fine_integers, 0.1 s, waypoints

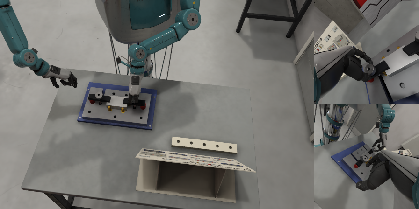R 211 -458 182, 0 0 -100, 40 92 0, 41, tips 15 8 124, 15 85 125, 6 43 74. L 357 -197 112, 0 0 -100, -90 44 0, 11, tips 0 -26 125, 30 -61 126, 7 -45 70. Base. Camera 1033 -456 1180, -47 27 -84, 44 90 4
21077,-45816,18211,6399,30748,30,4084,1521,845,12417,1510,8517,12505,587,4341,7403,35717,-19650,11190,-16601,26662,-47,1106,47,-2645,12467,2985,-6052,12562,676,-4450,6961,0,0,0

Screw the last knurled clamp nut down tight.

21167,-45767,18197,6400,30750,30,4039,1479,885,12416,1513,8537,12505,585,4352,7390,35781,-19634,11073,-16587,26665,-44,1387,-453,-2545,12467,3467,-6356,12569,674,-4450,6929,1,1,3
